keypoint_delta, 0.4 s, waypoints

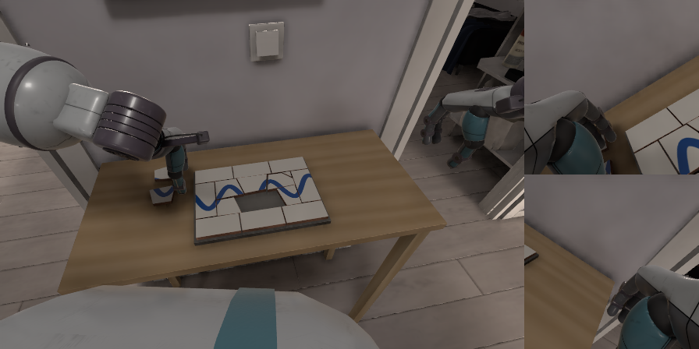R 385 378 447, 0 100 1, -17 -1 98, 56, tips 21 20 153, 30 96 155, 6 96 155. L -199 453 444, 0 100 0, 22 0 -98, 55, tips 22 -20 153, 30 -96 155, 6 -96 154. Camera 525, -1 71 70, 100 1 0

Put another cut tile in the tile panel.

R500500500501500495499500504t500500500i500500500m500500500 L447510497501501501497501500t500500500i500500500m500500500
